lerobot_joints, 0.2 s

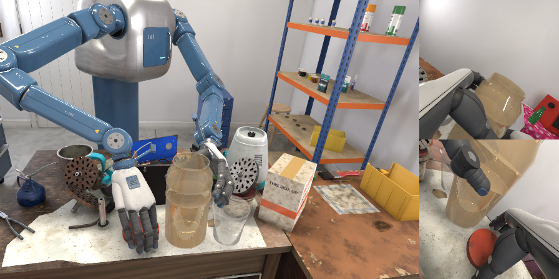R joints 27 74 -52 100 34 -48 66, 667 -595 786, 0 0 -100, 93 -38 0, 136, tips 21 -16 175, 30 149 177, 6 149 178, -18 150 173, -40 147 146. L joints 54 -14 -75 49 0 -7 120, 781 -504 947, -4 -94 -35, -99 10 -13, 136, tips 21 27 168, 30 -160 170, 6 -161 171, -18 -162 165, -40 -158 138. Torso joints 430. Camera 1169 -1088 1436, -46 78 -43, 83 54 10
{"right_j1.pos": 27.0, "right_j2.pos": 74.2, "right_j3.pos": -52.4, "right_j4.pos": 100.2, "right_j5.pos": 33.9, "right_j6.pos": -47.8, "right_j7.pos": 66.2, "right_grip.pos": 100, "right_thumb_x.pos": 21.3, "right_thumb_y.pos": -15.5, "right_thumb_z.pos": 175.3, "right_index_x.pos": 29.9, "right_index_y.pos": 148.5, "right_index_z.pos": 177.0, "right_middle_x.pos": 5.7, "right_middle_y.pos": 149.2, "right_middle_z.pos": 177.9, "right_ring_x.pos": -17.8, "right_ring_y.pos": 149.8, "right_ring_z.pos": 172.7, "right_little_x.pos": -39.9, "right_little_y.pos": 147.1, "right_little_z.pos": 145.8, "left_j1.pos": 53.7, "left_j2.pos": -14.1, "left_j3.pos": -74.7, "left_j4.pos": 49.0, "left_j5.pos": -0.5, "left_j6.pos": -6.9, "left_j7.pos": 120.4, "left_grip.pos": 100, "left_thumb_x.pos": 21.1, "left_thumb_y.pos": 27.4, "left_thumb_z.pos": 168.4, "left_index_x.pos": 29.7, "left_index_y.pos": -160.4, "left_index_z.pos": 169.7, "left_middle_x.pos": 5.8, "left_middle_y.pos": -161.5, "left_middle_z.pos": 170.5, "left_ring_x.pos": -17.8, "left_ring_y.pos": -161.8, "left_ring_z.pos": 165.3, "left_little_x.pos": -39.6, "left_little_y.pos": -158.4, "left_little_z.pos": 138.0, "t1.pos": 430.0}

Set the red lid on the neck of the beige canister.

{"right_j1.pos": 27.0, "right_j2.pos": 74.2, "right_j3.pos": -52.4, "right_j4.pos": 100.2, "right_j5.pos": 33.9, "right_j6.pos": -47.8, "right_j7.pos": 66.2, "right_grip.pos": 100, "right_thumb_x.pos": 21.3, "right_thumb_y.pos": -11.5, "right_thumb_z.pos": 176.3, "right_index_x.pos": 29.9, "right_index_y.pos": 144.5, "right_index_z.pos": 177.9, "right_middle_x.pos": 5.7, "right_middle_y.pos": 144.2, "right_middle_z.pos": 177.9, "right_ring_x.pos": -17.8, "right_ring_y.pos": 144.8, "right_ring_z.pos": 172.7, "right_little_x.pos": -39.9, "right_little_y.pos": 144.1, "right_little_z.pos": 147.8, "left_j1.pos": 53.7, "left_j2.pos": -14.1, "left_j3.pos": -74.7, "left_j4.pos": 49.0, "left_j5.pos": -0.5, "left_j6.pos": -7.0, "left_j7.pos": 120.4, "left_grip.pos": 100, "left_thumb_x.pos": 21.1, "left_thumb_y.pos": 22.5, "left_thumb_z.pos": 171.4, "left_index_x.pos": 29.8, "left_index_y.pos": -155.4, "left_index_z.pos": 172.7, "left_middle_x.pos": 5.8, "left_middle_y.pos": -156.5, "left_middle_z.pos": 173.5, "left_ring_x.pos": -17.8, "left_ring_y.pos": -157.8, "left_ring_z.pos": 168.3, "left_little_x.pos": -39.7, "left_little_y.pos": -153.4, "left_little_z.pos": 142.0, "t1.pos": 430.1}
